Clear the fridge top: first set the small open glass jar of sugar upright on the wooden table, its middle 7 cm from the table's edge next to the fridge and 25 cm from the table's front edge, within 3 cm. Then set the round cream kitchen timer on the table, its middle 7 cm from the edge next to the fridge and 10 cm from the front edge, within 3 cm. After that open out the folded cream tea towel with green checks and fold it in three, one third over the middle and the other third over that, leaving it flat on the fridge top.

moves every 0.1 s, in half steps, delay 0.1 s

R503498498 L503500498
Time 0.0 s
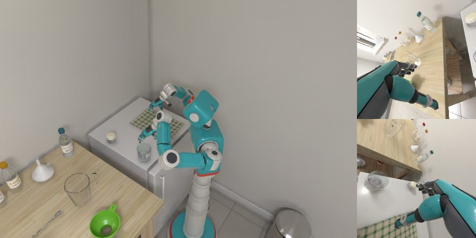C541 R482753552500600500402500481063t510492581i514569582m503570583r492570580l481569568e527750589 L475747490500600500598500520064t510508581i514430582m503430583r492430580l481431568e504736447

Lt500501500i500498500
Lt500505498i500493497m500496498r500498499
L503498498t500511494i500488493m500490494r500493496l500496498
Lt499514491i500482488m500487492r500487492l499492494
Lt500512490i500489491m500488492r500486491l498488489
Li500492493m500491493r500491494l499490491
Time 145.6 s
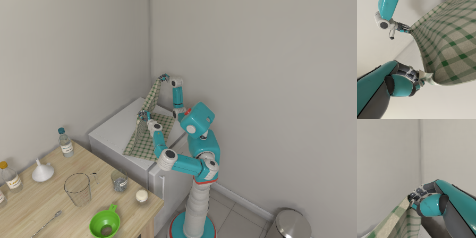C541 R484751630416552514505482598000t511528580i514538582m503539582r492535581l482536572e519784583 L462753538410516540463522410000t509471581i513462583m503466582r491468580l482467572e503749456

R561554485494482483500 L554550485493516481500
R560552486494482483500 L555548482494516480500
R561552488495482482500 L555550482493518478500
R559552489497480481500 L555550482493520474500
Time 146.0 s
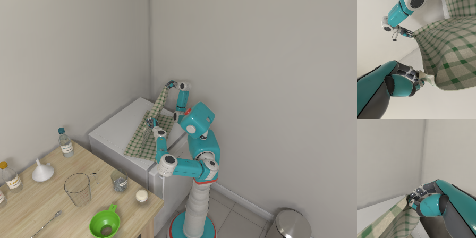C541 R496763627422563500490487599000t511528580i514538582m503539582r492535581l482536572e520789582 L474765535419531550456524413000t509471581i513462583m503466582r491468580l482467572e503751450

R555552486499478479500 L553550483494522471500
R553554486500478481500e525520498 L551552484494522471500
R554552487500478481500e553528502 L553552486494522471500
R555550489502478480500e572530502 L555550486494522471500
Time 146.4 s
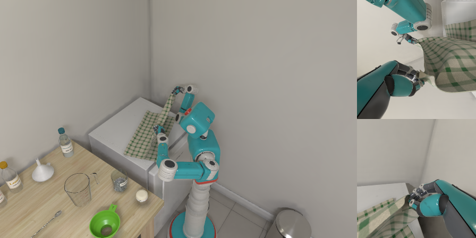C541 R508775624433573488472490596000t511528580i514538582m503539582r492535581l482536572e527793582 L485776532436549559448530420000t509471580i513462583m503466582r491468580l482467572e504753445

R553546490502478480500e570526498 L556548488495522470500
R549546491501478483500e558522494 L553546486494520468500
R545546488502480485500e547522489 L545544486491514468500
R544546487504484488500e544522484 L540542489490510466500
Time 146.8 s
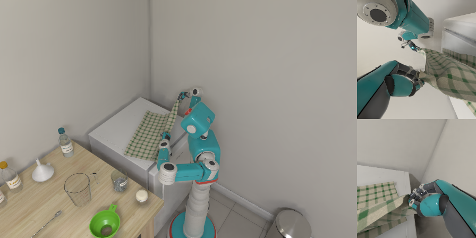C541 R518785622445581480457493590000t511528580i514538582m503539582r492535581l482536572e539798580 L496786530458564564445538425000t509471580i513462583m503466582r491468580l482467572e504756443

R542544488504484491500e545522481 L540540489489506464500
R541540486505484492500e545520481 L541538490488504465500
R542540488505486492500e544516479 L540538492488502465500
R542540488505486492500e544512479 L537538491488502465500
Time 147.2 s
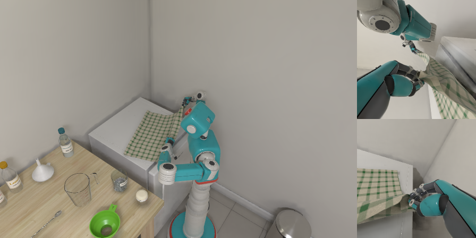C541 R527795619453585477447493584000t511528580i514538582m503539582r492535581l482536572e549803576 L504795528478578559454545423000t509471580i513462583m503466582r491468580l482467572e503757444

R540538489504486491500e544508479 L536536489488502465500
R537534491505488492500e540506482 L533532489490502469500
R531526492504490495500e531502485 L525526491492502477500
R522516493501494497500e521500489 L518516495495502484500
